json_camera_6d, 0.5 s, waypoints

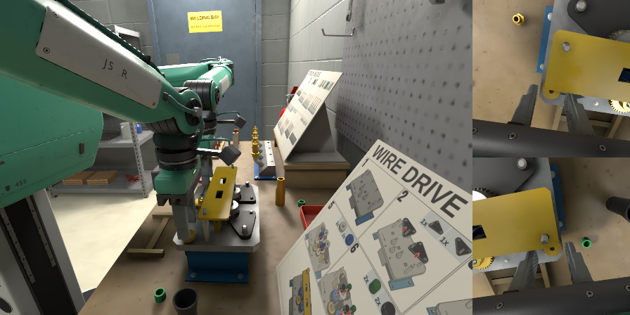R -91 123 448, 4 93 36, -7 36 -93, 37. L -76 50 641, 3 93 36, -7 36 -93, 37. Base. Camera 379, -4 -93 -36
{"right": {"position": [-0.091, 0.123, 0.448], "rotation": [0.997, -0.008, -0.079, -0.071, 0.357, -0.931], "gripper": 0.037}, "left": {"position": [-0.076, 0.050, 0.641], "rotation": [0.997, -0.006, -0.077, -0.070, 0.359, -0.931], "gripper": 0.037}, "base": [0.000, 0.000, 0.000]}

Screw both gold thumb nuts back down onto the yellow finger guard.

{"right": {"position": [-0.090, 0.141, 0.451], "rotation": [0.997, -0.009, -0.080, -0.071, 0.358, -0.931], "gripper": 0.037}, "left": {"position": [-0.075, 0.067, 0.647], "rotation": [0.997, -0.006, -0.077, -0.070, 0.359, -0.931], "gripper": 0.037}, "base": [0.000, 0.000, 0.000]}
